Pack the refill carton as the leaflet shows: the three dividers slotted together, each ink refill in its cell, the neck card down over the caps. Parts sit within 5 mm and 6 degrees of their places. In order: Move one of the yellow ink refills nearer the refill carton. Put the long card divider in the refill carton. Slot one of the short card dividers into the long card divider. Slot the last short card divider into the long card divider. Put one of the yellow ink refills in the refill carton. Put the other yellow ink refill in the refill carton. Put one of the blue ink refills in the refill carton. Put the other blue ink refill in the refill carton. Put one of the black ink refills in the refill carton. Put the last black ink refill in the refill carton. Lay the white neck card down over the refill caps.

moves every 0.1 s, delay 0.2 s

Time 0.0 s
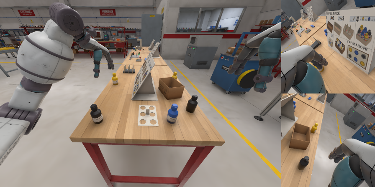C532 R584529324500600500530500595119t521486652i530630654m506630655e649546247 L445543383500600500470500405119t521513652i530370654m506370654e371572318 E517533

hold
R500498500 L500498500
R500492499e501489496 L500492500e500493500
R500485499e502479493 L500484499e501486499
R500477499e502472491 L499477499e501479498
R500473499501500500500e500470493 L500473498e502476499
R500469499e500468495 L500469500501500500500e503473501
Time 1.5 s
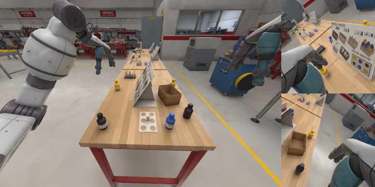C532 R585526329500600501530499595119t521486652i530630654m506630655e650540247 L446540388500600501470501405119t521513652i530370654m506370654e374571322 E517533

R500478500e499475495 L500477500e501477498
R500477500e499474495 L500477500e501477498
R500480501e499475494 L500480501e501478497
R500486501e500479492 L500487501499500500500e499482494
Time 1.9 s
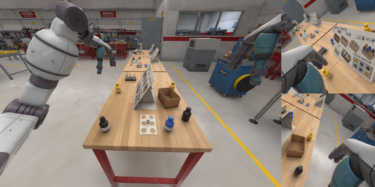C532 R586527331500600500530499595119t521486652i530630654m506630655e650538247 L447541390500600501470501405119t521513652i530370654m506370654e376571324 E517533

R501495501499500500500e501489494
R501500501e501497497 L501501501
Re501501499 L501503501
R500498501
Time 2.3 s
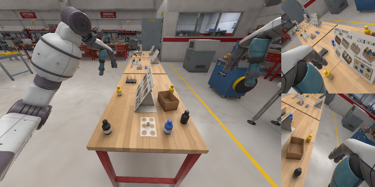C532 R587530334500600500530500595119t521486652i530630654m506630655e651541248 L447545393500600500470500405119t521513652i530370654m506370654e376575325 E517533

hold
hold
L499501503500501500500t500499500i500501500e497497499
L499504508500502500500m500502500e493495497
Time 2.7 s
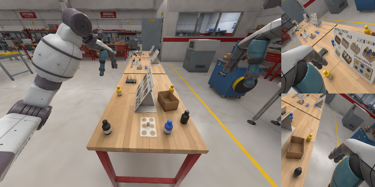C532 R587530334500600500530500595119t521486652i530630654m506630655e651541247 L448545393500600500470500405119t521513652i530370654m506370654e376574325 E517533

L498508515500503500500t500496501i500503501m500504500e489491495
L497511521500505500500t500495501i500504501m500501500e488490494
L496516529500506500500i500505501m500503500e493496496
L497520535501508499500t500495501i500502500m500501500
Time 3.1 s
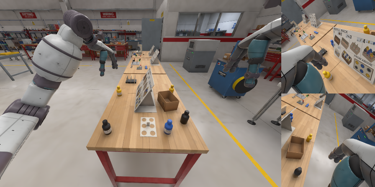C532 R587530334500600500530500595119t521486652i530630654m506630655e651541248 L447547397500600500467499406118t522511652i530373654m506373654e373571323 E517533

L498525540501509499500t500486503i500507502m500506501
L498527542501509500500t500497500i500502500m500502500
L496527542501509500500t500499499i500503499m500505500
L495524542501510500500t500501498i500501498m500505499
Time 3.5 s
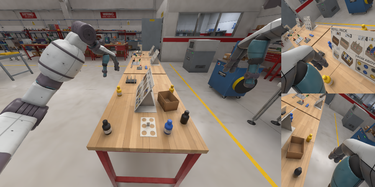C532 R587530334500600500530500595119t521486652i530630654m506630655e651541248 L446554409500600499458499409107t522503654i530378655m506375655e374572324 E517533

L495523541501510499500t500498499i500505499m500508500
L496524540501509500500t500495500i500505500m500509500
L495525540501509500500t500494500i500506500m500510500
L495524540501509500500t500493500i500507500m500505500
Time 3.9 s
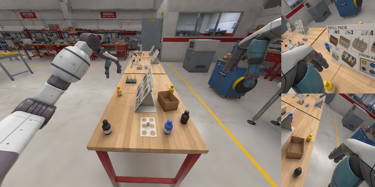C532 R587530334500600500530500595119t521486652i530630654m506630655e651541248 L444566428500600499444499417096t522500653i530384654m506383654e382574328 E517533

L494523541501509500500i500506500m500505500
L495524541502509500500t500495500i500506500m500505500
L497527538502509500500t500495500i500506500m500505500
L498531534501507500500t500495500i500506500m500505500
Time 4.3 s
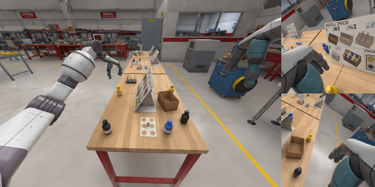C532 R587530334500600500530500595119t521486652i530630654m506630655e651541248 L442576444500600499434499425080t522493653i530392654m506392654e391572334 E517533

L499533528501505501500t500495500i500506500m500505500
L499534522501504501500t500495500m500505500
L499532515t500498500i500501500m500501500
L498528510t500491500i500506500m500503500
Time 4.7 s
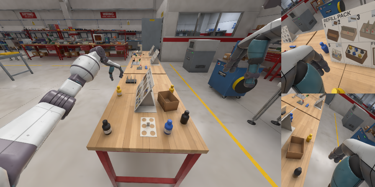C532 R587530334500600500530500595119t521486652i530630654m506630655e651541247 L441588457500600499427499431067t522487653i530399654m506399654e401570339 E517533

L499521506t500498500i500501500m500501500
L500512503t500495500i500503500m500503500
L500506502501500500500t500503500i500497500m500499500
Li500498500m500499500
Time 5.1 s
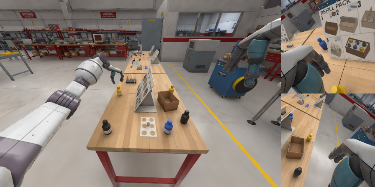C532 R587530334500600500530500595119t521486652i530630654m506630655e651541247 L441598461500600499427500432059t522481653i530403654m506401655e404572339 E517533

L500500500
hold
hold
L500501500
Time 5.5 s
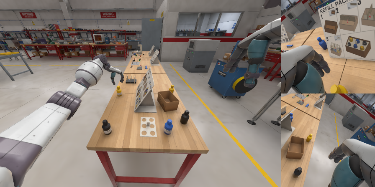C532 R587530334500600500530500595119t521486652i530630654m506630655e651541248 L441599461500600500427500432062t522483653i530401654m506401655e404572339 E517533

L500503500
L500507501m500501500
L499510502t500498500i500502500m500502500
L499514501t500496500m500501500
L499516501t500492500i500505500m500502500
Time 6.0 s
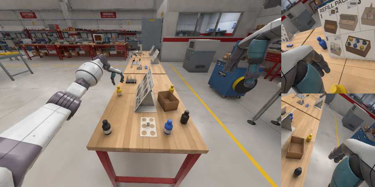C532 R587530334500600500530500595119t521486652i530630654m506630655e651541248 L441601461500600500427500432062t522483653i530401654m506401655e404573339 E517533

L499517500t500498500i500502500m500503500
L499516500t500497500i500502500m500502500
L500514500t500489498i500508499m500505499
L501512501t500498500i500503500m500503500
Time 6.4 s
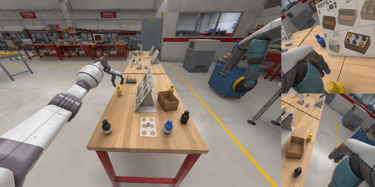C532 R587530334500600500530500595119t521486652i530630654m506630655e651541248 L440607462500600500427500432053t522478653i530405654m506404654e404576338 E517533

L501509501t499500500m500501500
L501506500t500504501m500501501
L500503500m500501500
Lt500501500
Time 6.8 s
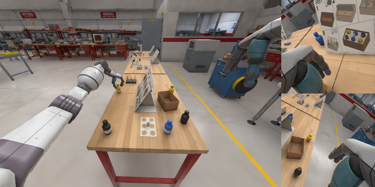C532 R587530334500600500530500595119t521486652i530630654m506630655e651541248 L440612462500600500427500432046t521474653i530408654m506407654e405578338 E517533

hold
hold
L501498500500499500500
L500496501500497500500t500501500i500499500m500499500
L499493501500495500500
